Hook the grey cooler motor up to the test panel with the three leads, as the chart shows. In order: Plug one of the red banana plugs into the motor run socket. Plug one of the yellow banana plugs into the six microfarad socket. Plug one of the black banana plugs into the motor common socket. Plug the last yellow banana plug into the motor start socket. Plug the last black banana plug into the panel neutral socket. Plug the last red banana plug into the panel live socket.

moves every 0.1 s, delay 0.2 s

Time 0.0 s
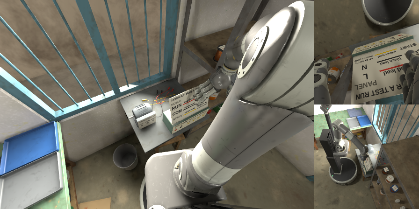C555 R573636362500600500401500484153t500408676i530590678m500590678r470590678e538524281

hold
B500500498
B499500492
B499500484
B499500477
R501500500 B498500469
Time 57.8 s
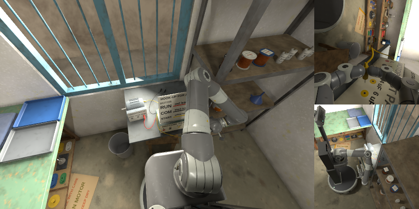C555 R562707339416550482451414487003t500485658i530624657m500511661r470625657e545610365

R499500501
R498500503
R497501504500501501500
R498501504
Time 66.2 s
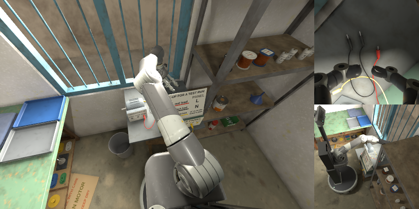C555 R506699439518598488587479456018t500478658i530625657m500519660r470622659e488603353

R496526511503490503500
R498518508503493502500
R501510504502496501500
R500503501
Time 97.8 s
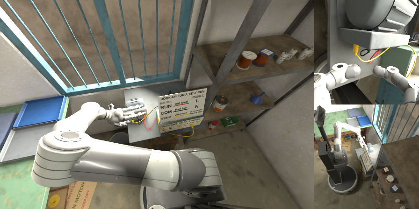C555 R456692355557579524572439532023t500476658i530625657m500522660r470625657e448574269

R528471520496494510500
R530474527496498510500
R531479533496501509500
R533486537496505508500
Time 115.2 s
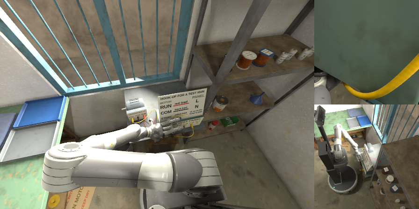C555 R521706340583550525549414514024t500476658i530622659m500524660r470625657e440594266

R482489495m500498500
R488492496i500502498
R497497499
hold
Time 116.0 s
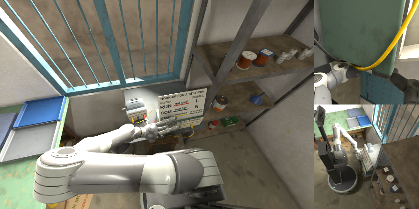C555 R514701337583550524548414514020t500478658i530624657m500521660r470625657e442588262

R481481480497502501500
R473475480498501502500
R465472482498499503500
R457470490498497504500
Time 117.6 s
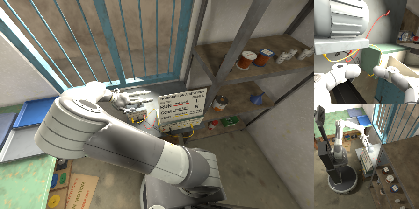C555 R466672372557580516577441525023t500476658i530624657m500522660r470625657e458561285

R526506548499510512500
R529511545499511512500
R532515541499512512500
R536518538500513512500
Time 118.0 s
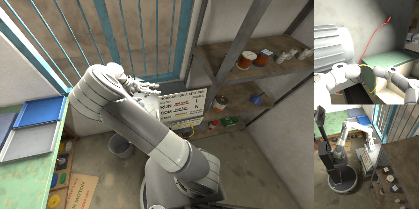C555 R476676393545589505588455514023t500476658i530624657m500522660r470625657e464563307

R540520535501514513500
R542523533502514512500
R541527530502515512500
R541530527503516512500
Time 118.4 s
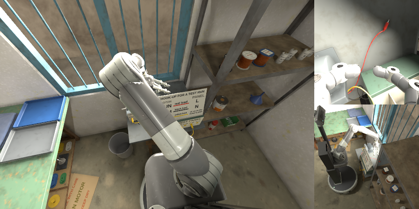C555 R492685409529596497595471494023t500476658i530624657m500522660r470625657e475568326

R542534523503515511500
R537536519503513509500
R531537515503512508500
R524533510503509506500
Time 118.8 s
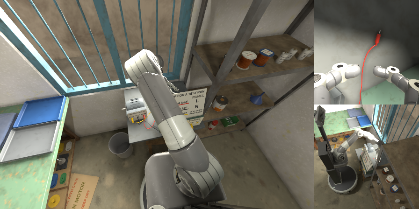C555 R509699420513599495595486472023t500476658i530624657m500522660r470625657e488575342

R520528506503506504500
R514521504503504503500
R510514503502503502500
R505507501
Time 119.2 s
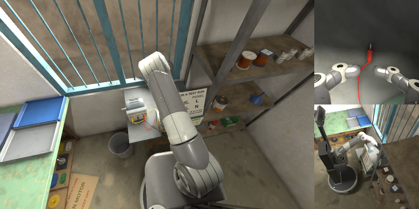C555 R518712423505600497592494462023t500476658i530624657m500522660r470625657e496582350

hold
hold
hold
hold
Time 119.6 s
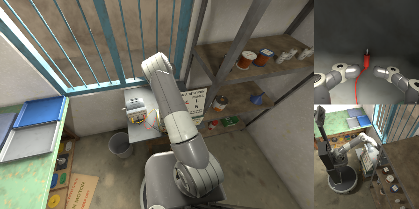C555 R519713424505600497592495461023t500476658i530624657m500522660r470625657e497583351

R501501499
R502503499500500501500
R501505499
R501505499
R500505500
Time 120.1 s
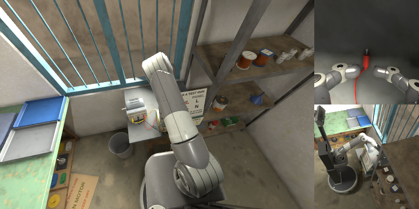C555 R520714424504600497592496461023t500476658i530624657m500522660r470625657e498583351

R500505500
R500505500
R500504500
R500504499
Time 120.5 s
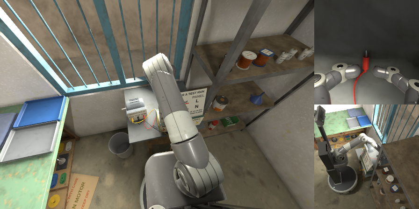C555 R520717423504600497592496461023t500476658i530624657m500522660r470625657e498584352

R501504499
R501503500
R500503500
R500504500
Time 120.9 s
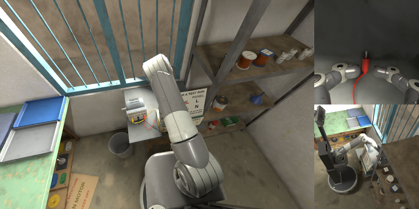C555 R520719423504600497592496461023t500476658i530624657m500522660r470625657e498585352

R500505500
R500500500t500499501
R501499499
hold
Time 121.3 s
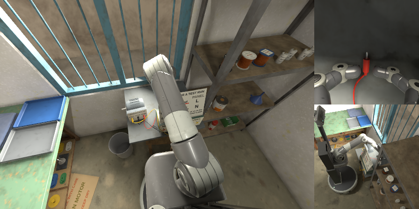C555 R520719423503600498592496461023t500477657i530624657m500522660r470625657e498585352

Rt500499501
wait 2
Rt500505500m500495500
hold
Rm500495500
Rt500503500m500495500
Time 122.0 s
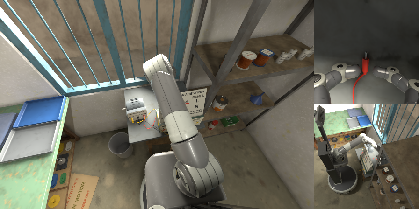C555 R520719423504600498592496461019t500478658i530624657m500520660r470625657e498585352

Rt500503500m500495500
Rt500503500m500495500
Rt500504500m500495500
Rt500499500m500499500
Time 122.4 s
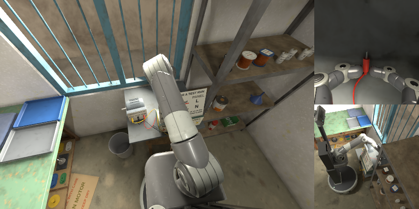C555 R520719423504600498592496461011t500481658i530624657m500515660r470625657e498585352

Rt500501499i500498502m500497498r500498502
Rt500503498i500493506m500494496r500494505
R500501500t500504497i500493506m500492495r500493506
Ri500492506m500493496r500492506
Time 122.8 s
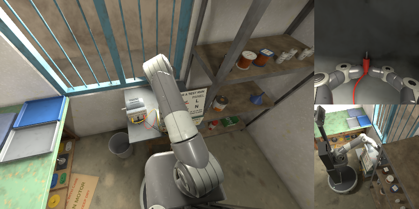C555 R520719423504600498592496461008t500482658i530624657m500513660r470625657e498585352

R500501500t500505498i500492506m500493497r500492506
Ri500492506r500492506
R500501500i500492505r500492505
Ri500492505m500492496r500492505
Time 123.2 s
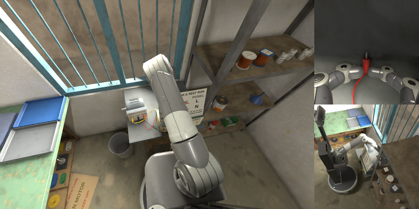C555 R520719423504600498592496461006t500483657i530615665m500511659r470615665e498586352

Rt500505498i500492505r500492505
R499502500i500492505r500492505
hold
Ri500492505r500492505
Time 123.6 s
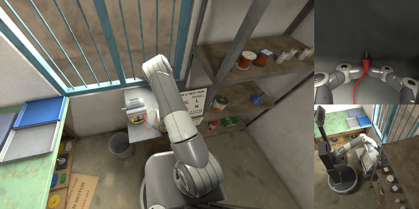C555 R520719423505600497592494461005t500483657i530610668m500511659r470610668e498586352

hold
R498501501501500502500t500508496i500492505m500487493
R498500501t500513492i500493504m500479487
R499498500t500515491m500476485
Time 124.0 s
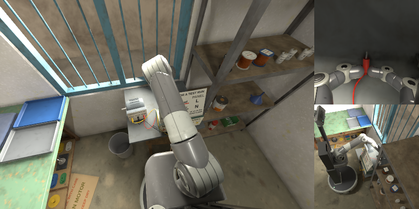C555 R520719423506600497592493461005t500483657i530608670m500511659r470608670e497586352

R499495500t500514492i500494503m500479487
R499492501i500495503
R500489500i500495502r500497501
R500487499
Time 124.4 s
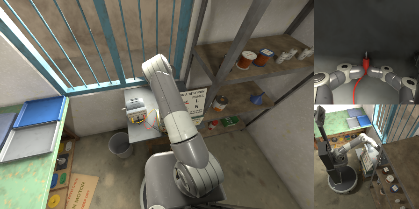C555 R520717423505600497592495461003t500484657i530602673m500511660r470603673e498584351

R500486499t500514492m500478485r500498501
R500488500m500477485r500497501
hold
R500499500t500515491i500499501m500476483r500497501
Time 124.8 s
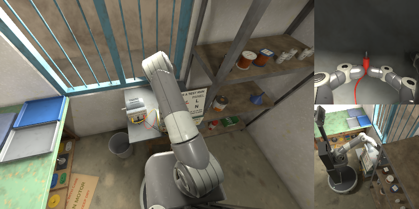C555 R520712423504600498592496461003t500484657i530598674m500511660r470600674e498581350

hold
Ri500497501m500475482r500498501
R499497500
R495491499500499499500
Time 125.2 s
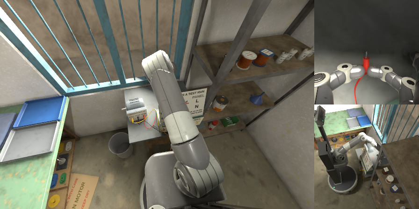C555 R520711423504600498592496461003t500484657i530597675m500511660r470597675e498580350

R490484498499497498500
R486477496498496497500
R481471495498495496500
R475464492498494495500
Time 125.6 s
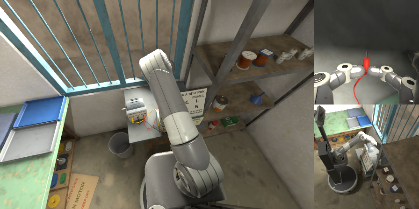C555 R517705422506600497593494463003t500484657i530595676m500511660r470596676e496578348

R468461489498492493500
R462463485497489491500
R459467482497487490500
R457471477497486490500
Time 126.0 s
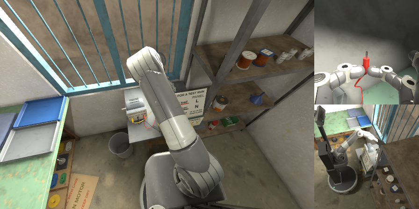C555 R503687417517598496596483477003t500484657i530595675m500511660r470596676e485569335

R457475472497485489500
R459481468498485489500
R463485463499485489500
R468489458500486488500
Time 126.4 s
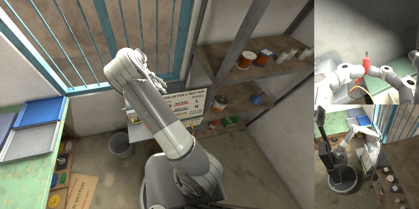C555 R485676405533595499595467499003t500484657i530595675m500511660r470596676e473563319

R473493454501487488500
R477497451501488489500
R482498449501489489500
R486500447501491488500
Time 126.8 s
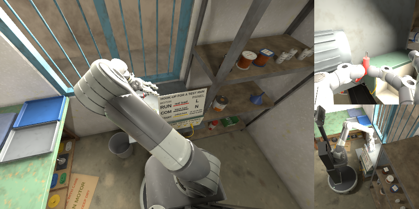C555 R474672388546589508587454515003t500484657i530595675m500511660r470596676e466560304

R489502445502493488500
R493503443502495488500
R499505442503496488500
R507509443503498489500
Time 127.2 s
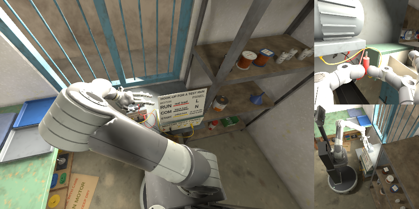C555 R469672364558580518576439524003t500484657i530595675m500511660r470596676e461558282

R515512445503500491500
R523516450502501492500
R531520455502502493500
R539524464501503495500
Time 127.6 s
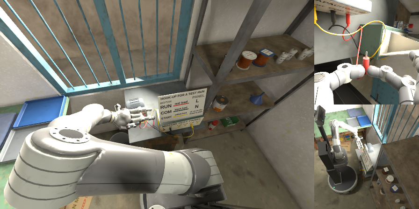C555 R475677337569568524564427522003t500484657i530595675m500510660r470596676e458560258

R545527473500503497500
R545530483499503499500
R542532492499503501500
R539532502499502502500
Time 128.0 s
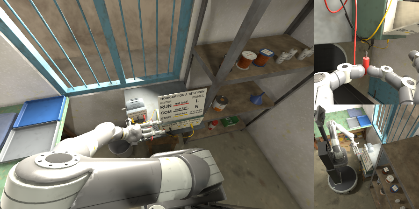C555 R494689324574564522561423518003t500484657i530595675m500510660r470596676e455565253

R535530508500501503500
R528526509500501503500
R521521507500501502500
R513516505500501502500
